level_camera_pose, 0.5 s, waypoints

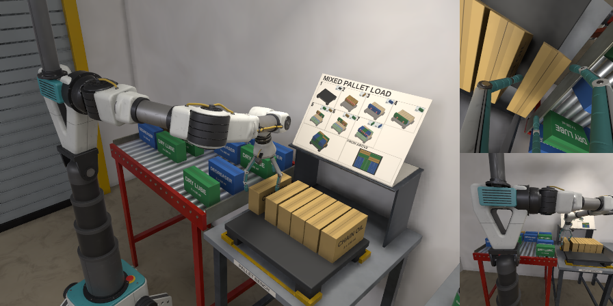R 148 755 1198, 15 98 12, -65 0 76, 131, tips 0 -41 203, 76 44 200, -76 43 200. Base. Camera 1674, 0 46 89, 100 0 0
R537689549515598512435500576131t500500500i500500500m500500500 B500500500

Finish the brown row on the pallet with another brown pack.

R538686550531593481442535573131m501500500
